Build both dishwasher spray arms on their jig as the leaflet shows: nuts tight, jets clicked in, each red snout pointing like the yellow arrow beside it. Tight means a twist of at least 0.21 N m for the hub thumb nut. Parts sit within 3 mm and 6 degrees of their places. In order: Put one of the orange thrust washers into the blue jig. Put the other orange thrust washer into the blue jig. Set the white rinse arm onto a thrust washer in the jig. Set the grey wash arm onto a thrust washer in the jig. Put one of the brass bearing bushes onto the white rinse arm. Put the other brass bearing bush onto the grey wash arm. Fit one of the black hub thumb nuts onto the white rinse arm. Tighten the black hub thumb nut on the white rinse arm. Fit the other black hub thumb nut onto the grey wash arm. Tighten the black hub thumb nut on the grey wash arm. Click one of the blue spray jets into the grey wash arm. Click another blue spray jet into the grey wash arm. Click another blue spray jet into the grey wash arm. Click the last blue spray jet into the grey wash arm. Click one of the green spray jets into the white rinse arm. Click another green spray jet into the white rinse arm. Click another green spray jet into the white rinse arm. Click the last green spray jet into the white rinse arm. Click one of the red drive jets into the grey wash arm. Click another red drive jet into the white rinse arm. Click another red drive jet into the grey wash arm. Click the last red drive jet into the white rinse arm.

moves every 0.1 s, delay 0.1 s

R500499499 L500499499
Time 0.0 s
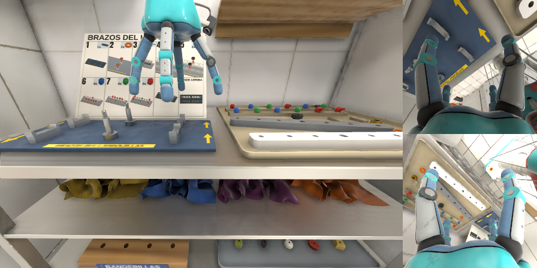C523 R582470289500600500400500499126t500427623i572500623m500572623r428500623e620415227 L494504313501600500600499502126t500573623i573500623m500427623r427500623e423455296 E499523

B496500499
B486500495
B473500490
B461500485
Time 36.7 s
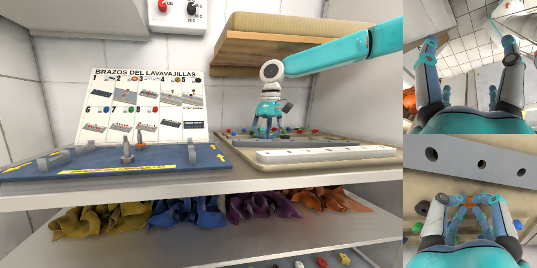C512 R561528367500600500422500562018t500483621i515500620m500515621r485500620e615461319 L403498226500600501583500557126t500573623i573500623m500427623r427500623e380455157 E466512

Rt500503499i496500499m500496499r504500499
Rm500496498
hold
Rr505500498
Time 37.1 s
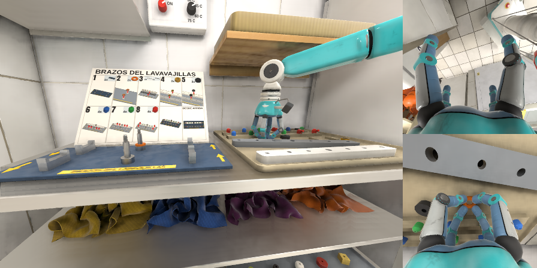C512 R561528367500600500422500562016t500485621i515500621m500514621r485500621e615461319 L403498225500600501583500557126t500573623i573500623m500427623r427500623e380455157 E466512

hold
hold
hold
hold
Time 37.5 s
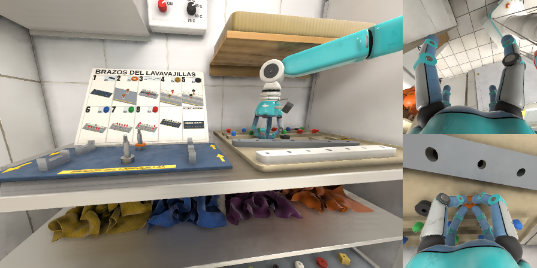C512 R561528367500600500422500562016t500485621i515500621m500514621r485500621e615461319 L403498225500600501583500557126t500573623i573500623m500427623r427500623e380455157 E466512

hold
hold
hold
hold
R501498499
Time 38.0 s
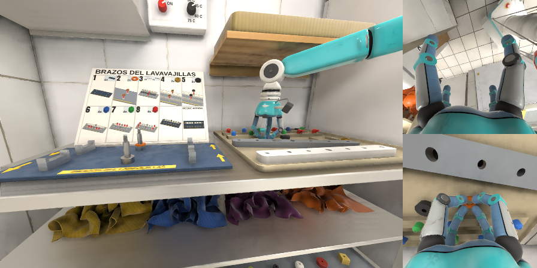C512 R561528367500600500422500562016t500485620i515500621m500514621r485500621e615461319 L403498225500600501583500557126t500573623i573500623m500427623r427500623e380455157 E466512

R501494499
R500491500
R500489500m500497499
hold
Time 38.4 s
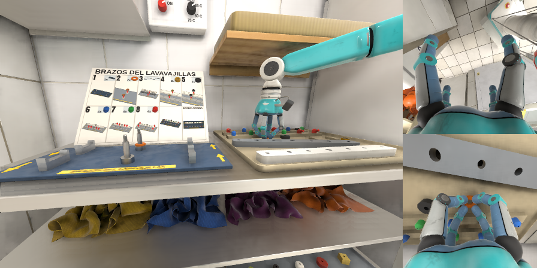C512 R561525366500600500421500562014t500486620i515500621m500513620r485500621e615461319 L403498225500600501582500557126t500573623i573500623m500427623r427500623e380455157 E466512

hold
Ri495500498
R500498499
hold
R500496499504500502500
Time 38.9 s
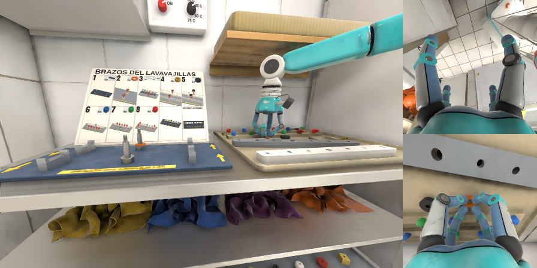C512 R561525366500600500422500562014t500486620i515500621m500513620r485500621e615461319 L403498225500600501583500557126t500573623i573500623m500427623r427500623e380455157 E466512

R500494498508500504500
R499493495512499507500
R497493493515498509500
R492491489516497508500t500502500i496500498m500497499r504500499
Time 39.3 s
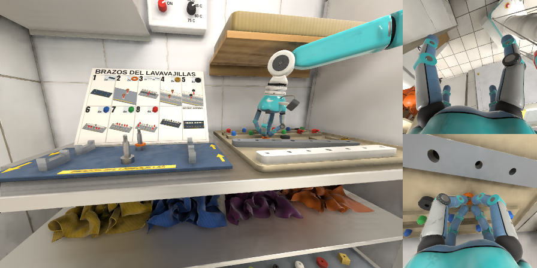C512 R560523365492599514421485560013t500486620i512500620m500512620r488500620e619458314 L403498225500600501583500557126t500573623i573500623m500427623r427500623e380455157 E466512

R486489483515496507500
R477486476512495506500t500497503i505500504m500504504r495500504
R469485470508494504500t500497502i504500503m500504503r496500503
R463484467504494501500t500502500i497500500m500497500r502500500
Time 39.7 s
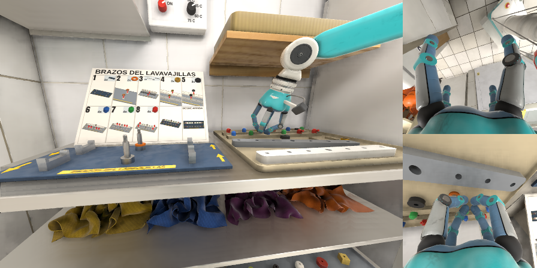C512 R552519358481593533420466550013t500486622i512500621m500512621r488500621e625454306 L403498226500600501582500557126t500573623i573500623m500427623r427500623e380455157 E466512

R460484468500496499500t500501500i501500500m500501500r499500500
R457485470496498499500t500503498i496500498m500496498r504500498
R456487472493499500500t500498501i504500502m500504502r496500502e468507534
R454488475492501500500
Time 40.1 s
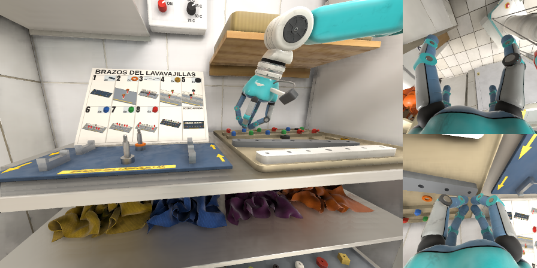C512 R534512344480593530418467546010t500487621i511500621m500511621r489500621e618456315 L403498225500600501583500557126t500573623i573500623m500427623r427500623e380455157 E466512

R452489476491503500500
R451492477490503500500t500499501
R452493478491502499500
R451494478492502496500
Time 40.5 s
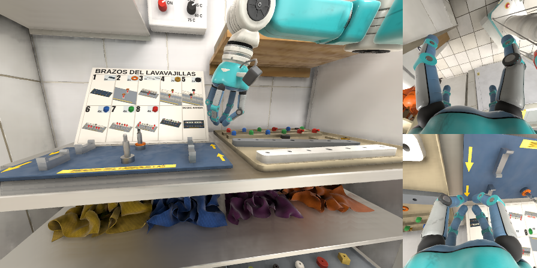C512 R513509333481597518419474553017t500485623i515500623m500515623r485500623e599459330 L403498225500600501583500557126t500573623i573500623m500427623r427500623e380454157 E466512

R451495480493503492500
R452496482494503488500
R454497485495502484500e425494502
R455497486495502483500
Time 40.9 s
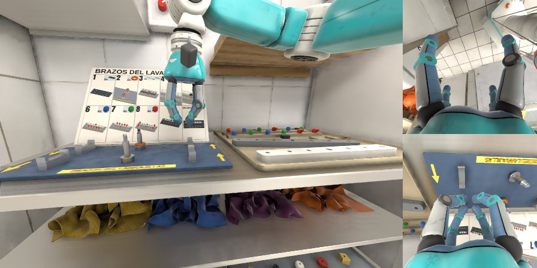C512 R492507325496600509419492558017t500485623i515500623m500515623r485500623e569460338 L403498225500600501583500557126t500573623i573500623m500427623r427500623e380454157 E466512

R454498485496502485500
R457500485496501494500
R462502486497501503500
R473502489498501509500
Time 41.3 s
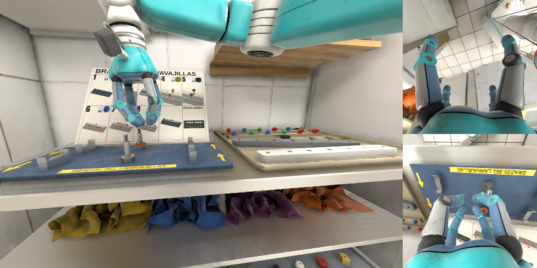C512 R471508318511599501421508560017t500485623i515500623m500515623r485500623e536460332 L403498225500600501583500556126t500573623i573500623m500427623r427500623e380455157 E466512

R483501492499500512500
R492500495499500508500
hold
R500498499500500501500
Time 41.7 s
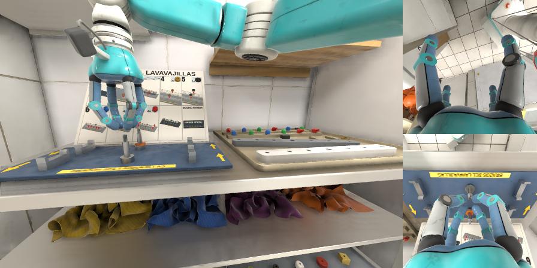C512 R466509316501600500420501561017t500485623i515500623m500515623r485500623e536461333 L403498225500600501583500556126t500573623i573500623m500427623r427500623e380455157 E466512

hold
R502498500t500496500i505500500m500505500r496500500
R507496502503500496500t500487500i513500500m500513500r487500500
R514493505506500491500t500487500i514500500m500514500r486500500
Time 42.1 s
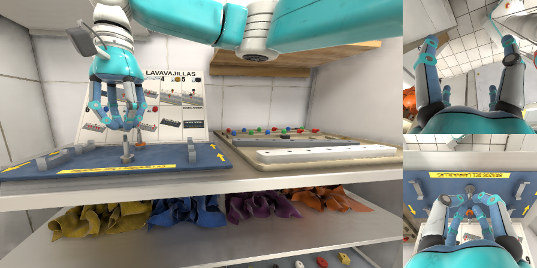C512 R467509316501600500420500561021t500482623i517500623m500517623r483500623e537461333 L403498225500600501583500557126t500573623i573500623m500427623r427500623e380455157 E466512

R523490508509500489500
R533489511512500488500t500496500e510475497
R542489515513501489500e521469498
R547489517513501491500e530468498
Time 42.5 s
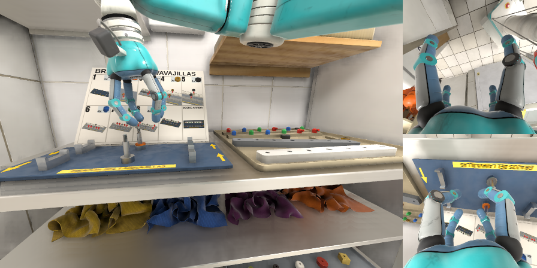C512 R481505322519597518421504561045t500471623i529500623m500529623r471500623e541451332 L403498225500600501582500557126t500573623i573500623m500427623r427500623e380455157 E466512

R550493519511500495500e539477501
R550496521508500499500e547490505
R550499523506500502500e554497505
R549502523504499504500
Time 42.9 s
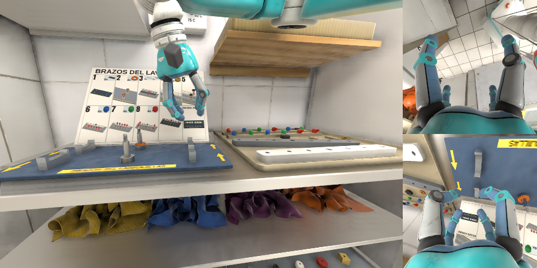C512 R503503332521593531421498562046t500470623i530500623m500530623r470500623e562445333 L403498226500600501583500557126t500573623i573500623m500427623r427500623e380455157 E466512

R549503523503499505500
R549504525503499506500
R547506525503499506500
R547507525503499506500
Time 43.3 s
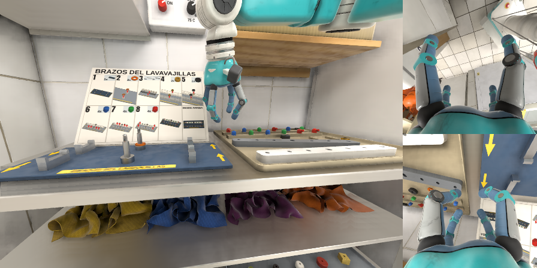C512 R521506341514593534421489560046t500470623i530500623m500530623r470500623e583448332 L403498225500600501583500556126t500573623i573500623m500427623r427500623e380455157 E466512

R547509527504498507500
R546510528504498507500
R545511528503498507500
R544512529502498507500
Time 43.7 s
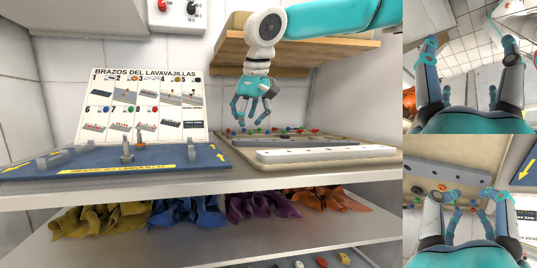C512 R544511355502592540421477557046t500470623i530500623m500530623r470500623e613453318 L403498225500600501582500557126t500573623i573500623m500427623r427500623e380455157 E466512

R541513527500499506500
R536512523497500504500
R527510517496500502500
R518506511496500500500
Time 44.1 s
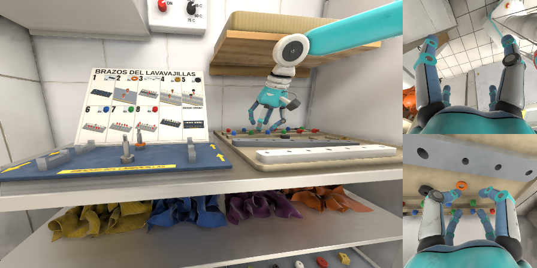C512 R559517365495593536422474557046t500470623i530500623m500530623r470500623e623454309 L403498225500600501582500557126t500573623i573500623m500427623r427500623e380455157 E466512

R509502505
R503500501499500500500
hold
hold
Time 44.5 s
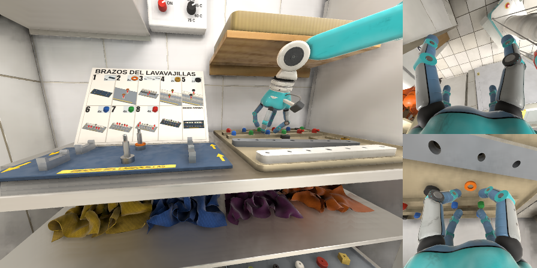C512 R561518367495594534422475557046t500470623i530500623m500530623r470500623e623455308 L403498225500600501582500557126t500573623i573500623m500427623r427500623e380455157 E466512

R499502499495500499500
R499506499490500499500
R500509499487500498500
R500511499486500498500
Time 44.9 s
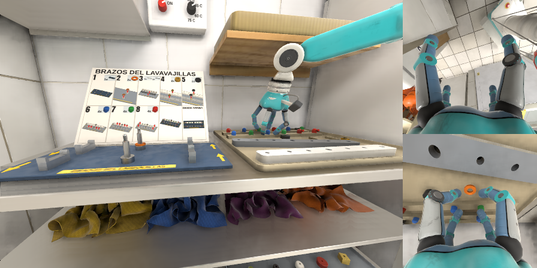C512 R561521366497597522422484560046t500470623i530500623m500530623r470500623e620455312 L403498226500600501583500556126t500573623i573500623m500427623r427500623e380455157 E466512

R500512499487500498500
R500511500488500499500
R500510500490500499500
R500508500492500499500
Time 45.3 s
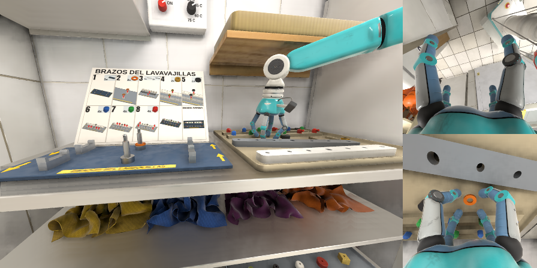C512 R561527365499600504421497562046t500470623i530500623m500530623r470500623e616457317 L403498225500600501583500556126t500573623i573500623m500427623r427500623e380455157 E466512

R500504500
R500502499499500500500
hold
hold
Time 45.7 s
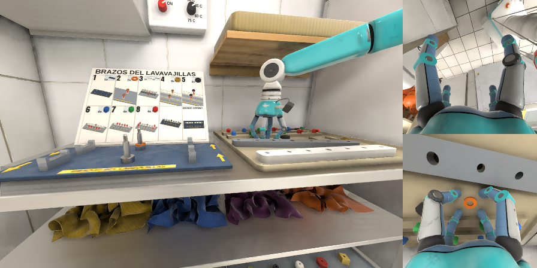C512 R561528366500600500421500562046t500471623i530500623m500530623r470500623e614458319 L403498225500600501582500557126t500573623i573500623m500427623r427500623e380455157 E466512

Rt500508500i492500500m500492500r508500500
Rt500511500i489500500m500488500r511500500
Rt500512500i489500500m500488500r512500500
Rt500502499i498500499m500497499r502500499
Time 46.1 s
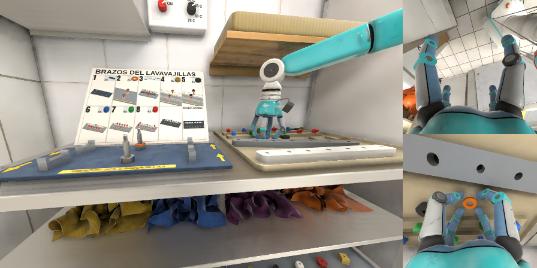C512 R561528365500600500421500562027t500480623i521500623m500521623r479500623e614458319 L403498225500600501582500557126t500573623i573500623m500427623r427500623e380455157 E466512

R501502500t500504498i493500497m500492497r507500497
Rt500507498i489500496m500489496r510500496
Ri490500497
Rt500503499i496500499m500495498r505500499
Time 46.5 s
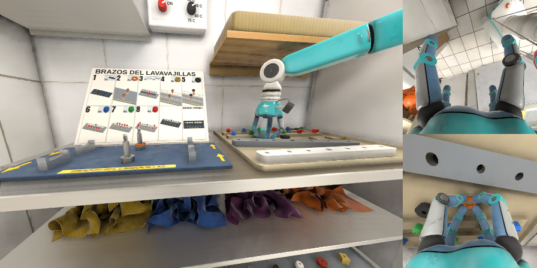C512 R561528365500600500421500562016t500484622i514500621m500514621r485500621e614458319 L403498225500600501583500557126t500573623i573500623m500427623r427500623e380455157 E466512

Rt500503499
Ri497500499r504500499
Rt500504498i495500498m500495498r505500498
Ri494500498m500494498r506500498
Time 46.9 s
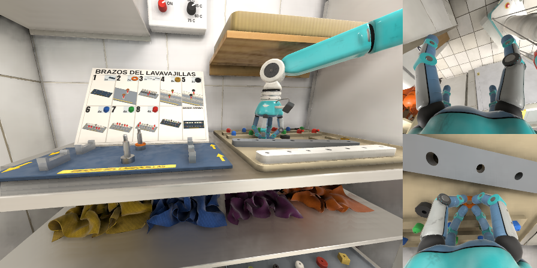C512 R561528366500600500421500562016t500485622i514500621m500514621r485500621e614458319 L403498225500600501583500557126t500573623i573500623m500427623r427500623e380455157 E466512

hold
Rt500503499
hold
hold
hold
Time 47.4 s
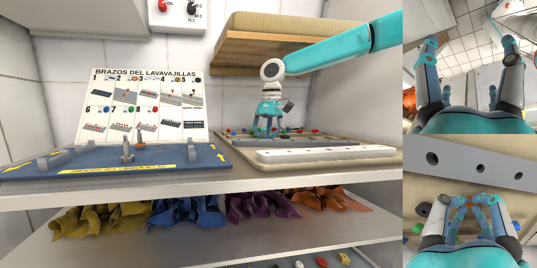C512 R561528366500600500421500562013t500487621i514500621m500513621r486500621e615458319 L403498225500600501583500557126t500573623i573500623m500427623r427500623e380455157 E466512

hold
hold
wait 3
R501498500
R501494500
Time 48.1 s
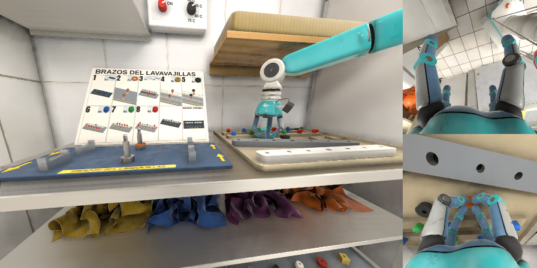C512 R561528366500600500421500562013t500487621i514500621m500513621r486500621e615458319 L403498225500600501583500557126t500573623i573500623m500427623r427500623e380455157 E466512

R501491500
R500489499
hold
R501496500
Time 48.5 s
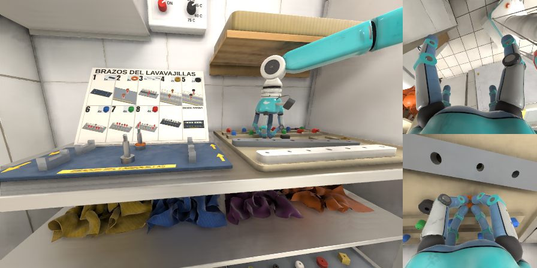C512 R561525365500600500421500562012t500487621i514500621m500513621r486500621e615457318 L403498225500600501582500557126t500573623i573500623m500427623r427500623e380455157 E466512

R501498500
hold
hold
R500496499503500502500
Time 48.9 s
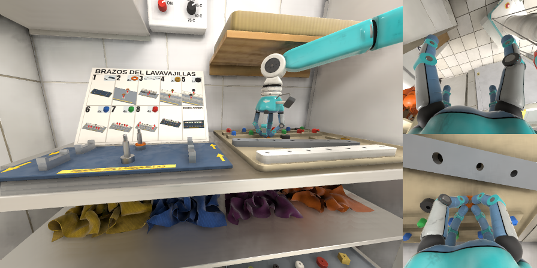C512 R561524365500600500421500562012t500487621i514500621m500513621r486500621e615457318 L403498225500600501583500557126t500573623i573500623m500427623r427500623e380455157 E466512

R500494499508500504500
R499493497512499507500
R495493495514498509500
R490493492515496509500
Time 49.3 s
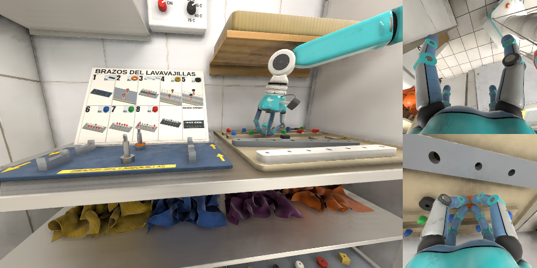C512 R560522365490598516421482559012t500487621i514500621m500512621r486500621e621456312 L403498225500600501583500557126t500573623i573500623m500427623r427500623e380455157 E466512

R484491489515495508500
R474489484512493506500
R464487480509491504500
R458485477505491502500
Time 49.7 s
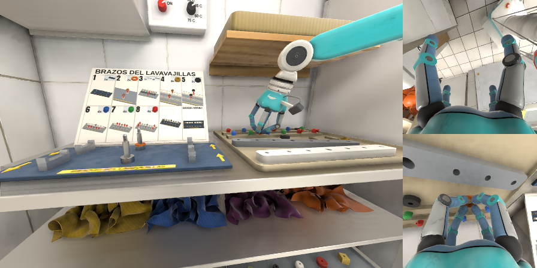C512 R548518359478592532418465546012t500487621i514500621m500512621r486500621e623455309 L403498225500600501582500557126t500573623i573500623m500427623r427500623e380455157 E466512

R456484475500492499500
R456483475496494498500e471496527
R456482475494497497500e465493529
R456480474493500496500e459492529
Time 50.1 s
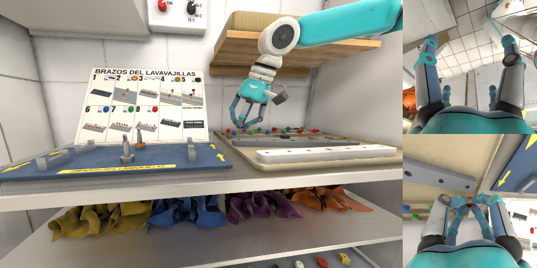C512 R531512349478593528414467539012t500487621i514500621m500512621r486500621e616454316 L403498225500600501583500557126t500573623i573500623m500427623r427500623e380455157 E466512

R457481473492502496500e455492527
R457482472492503496500e451489523
R457483472493503495500
R456485472495504495500
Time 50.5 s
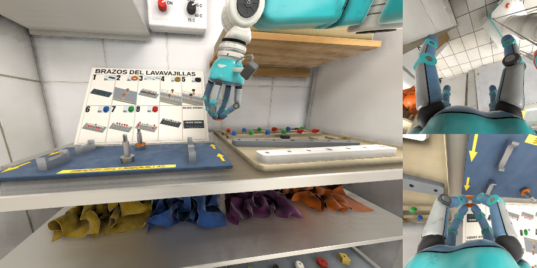C512 R510504336486598517414480546012t500487621i514500621m500512621r486500621e590449330 L403498225500600501583500557126t500573623i573500623m500427623r427500623e380455157 E466512

R454488473496505495500
R453491475497505494500
R452495477497506494500
R451500480497506494500e436495496
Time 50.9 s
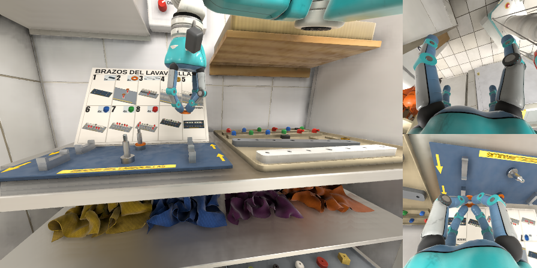C512 R490501325496599513416490554012t500487621i514500621m500512621r486500621e563445333 L403498225500600501583500557126t500573623i573500623m500427623r427500623e380455157 E466512

R451505482496505495500e439499492
R456510483494504497500
R464514485493503500500
R475513489494501502500
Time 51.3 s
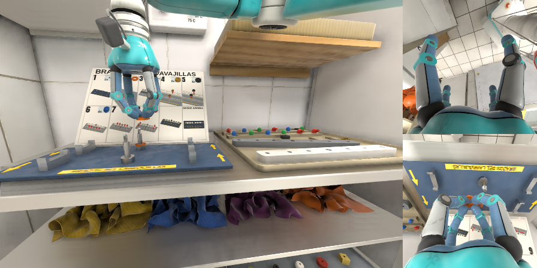C512 R472505318503600506419499559012t500487621i514500621m500512621r486500621e544446331 L403498225500600501583500557126t500573623i573500623m500427623r427500623e380455157 E466512

R484509493496500503500
R493504496498500502500
R499500499499500501500
hold
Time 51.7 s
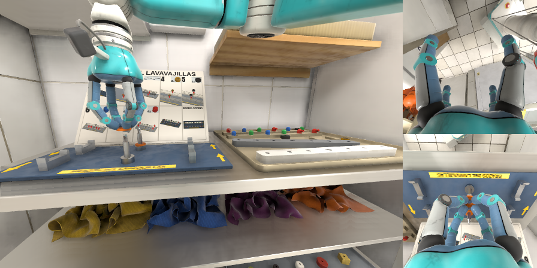C512 R466509316500600500420500560012t500487621i514500621m500512621r486500621e537451330 L403498225500600501583500556126t500573623i573500623m500427623r427500623e380455157 E466512

hold
R500502500500500499500
R499507501
R500509501500500499500
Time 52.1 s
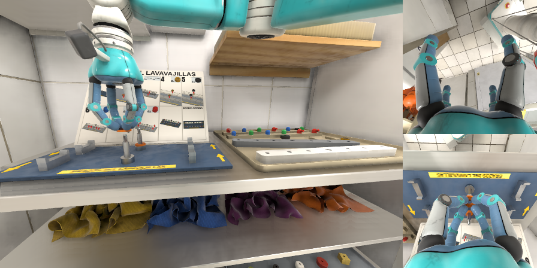C512 R466510316501600500420501560012t500487621i514500621m500512621r486500621e537451330 L403498225500600501583500557126t500573623i573500623m500427623r427500623e380455157 E466512

R501509500
R501511499
R500514499
R500515500
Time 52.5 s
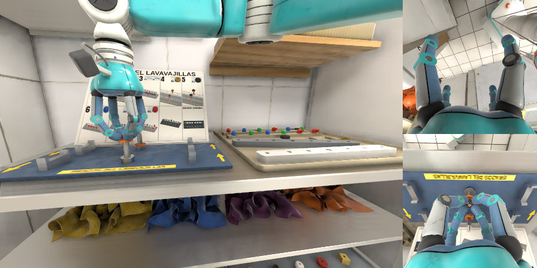C512 R466516316501600500420501560012t500487621i514500621m500512621r486500621e536455331 L403498225500600501582500557126t500573623i573500623m500427623r427500623e380455157 E466512

R500515499
R500512499
R501509500i495500498
R501504500t500498500i499500499m500500499r501500499
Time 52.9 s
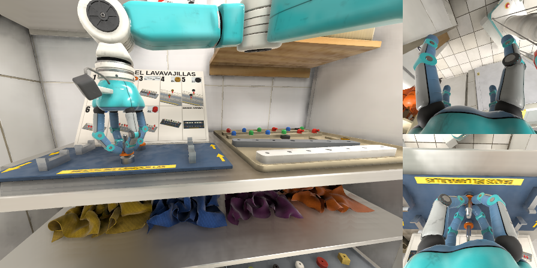C512 R466523316501600500420501560012t500487621i514500621m500512621r486500621e536458332 L403498225500600501582500557126t500573623i573500623m500427623r427500623e380455157 E466512

Rt500492502i507500501m500508501r494500501
R500499499t500488502i512500502m500513502r489500502
Rt500490502i512500502m500513502r489500502
Rt500494501m500508501
